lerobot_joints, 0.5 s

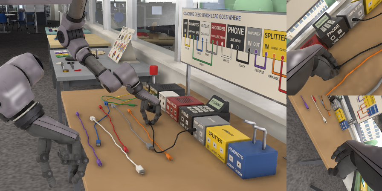R joints 6 11 100 37 -78 -78, 498 -274 928, 32 -18 -93, 29 95 -8, 29, tips 15 25 124, 22 69 125, 5 69 126, -11 40 67, -27 38 59. L joints -41 9 103 -31 -45 75, 195 384 815, -2 -2 -100, -66 -75 3, 7, tips 15 -36 124, 21 -57 125, 5 -57 125, -11 -40 60, -27 -37 55. Torso joints 603. Base. Camera 1070 -681 1291, -63 73 -26, 76 65 0
{"right_j1.pos": 5.8, "right_j2.pos": 11.4, "right_j3.pos": 100.2, "right_j4.pos": 36.9, "right_j5.pos": -77.6, "right_j6.pos": -77.9, "right_grip.pos": 30, "right_thumb_x.pos": 15.4, "right_thumb_y.pos": 24.6, "right_thumb_z.pos": 124.4, "right_index_x.pos": 22.4, "right_index_y.pos": 68.7, "right_index_z.pos": 125.5, "right_middle_x.pos": 5.0, "right_middle_y.pos": 68.8, "right_middle_z.pos": 125.5, "right_ring_x.pos": -11.3, "right_ring_y.pos": 40.1, "right_ring_z.pos": 66.5, "right_little_x.pos": -27.1, "right_little_y.pos": 38.0, "right_little_z.pos": 59.1, "left_j1.pos": -41.1, "left_j2.pos": 9.3, "left_j3.pos": 103.2, "left_j4.pos": -31.2, "left_j5.pos": -45.2, "left_j6.pos": 75.3, "left_grip.pos": 7, "left_thumb_x.pos": 15.0, "left_thumb_y.pos": -35.5, "left_thumb_z.pos": 124.0, "left_index_x.pos": 21.3, "left_index_y.pos": -57.2, "left_index_z.pos": 125.3, "left_middle_x.pos": 5.0, "left_middle_y.pos": -57.2, "left_middle_z.pos": 125.4, "left_ring_x.pos": -11.4, "left_ring_y.pos": -39.8, "left_ring_z.pos": 59.9, "left_little_x.pos": -27.1, "left_little_y.pos": -37.4, "left_little_z.pos": 54.7, "t1.pos": 603.4, "forward.pos": 0.0, "left.pos": 0.0, "turn_left.pos": 0.0}

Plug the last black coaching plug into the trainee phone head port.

{"right_j1.pos": 5.8, "right_j2.pos": 11.4, "right_j3.pos": 100.2, "right_j4.pos": 36.9, "right_j5.pos": -77.6, "right_j6.pos": -77.9, "right_grip.pos": 30, "right_thumb_x.pos": 15.4, "right_thumb_y.pos": 24.4, "right_thumb_z.pos": 124.4, "right_index_x.pos": 22.2, "right_index_y.pos": 68.8, "right_index_z.pos": 125.5, "right_middle_x.pos": 5.0, "right_middle_y.pos": 68.8, "right_middle_z.pos": 125.5, "right_ring_x.pos": -11.2, "right_ring_y.pos": 40.1, "right_ring_z.pos": 67.3, "right_little_x.pos": -27.2, "right_little_y.pos": 38.0, "right_little_z.pos": 59.2, "left_j1.pos": -43.1, "left_j2.pos": 10.3, "left_j3.pos": 110.8, "left_j4.pos": -27.8, "left_j5.pos": -50.2, "left_j6.pos": 71.2, "left_grip.pos": 0, "left_thumb_x.pos": 17.9, "left_thumb_y.pos": -58.1, "left_thumb_z.pos": 115.4, "left_index_x.pos": 20.3, "left_index_y.pos": -46.2, "left_index_z.pos": 121.3, "left_middle_x.pos": 5.0, "left_middle_y.pos": -46.1, "left_middle_z.pos": 119.5, "left_ring_x.pos": -11.5, "left_ring_y.pos": -41.6, "left_ring_z.pos": 55.9, "left_little_x.pos": -27.3, "left_little_y.pos": -39.2, "left_little_z.pos": 51.2, "t1.pos": 603.4, "forward.pos": 0.1, "left.pos": 0.2, "turn_left.pos": 0.0}
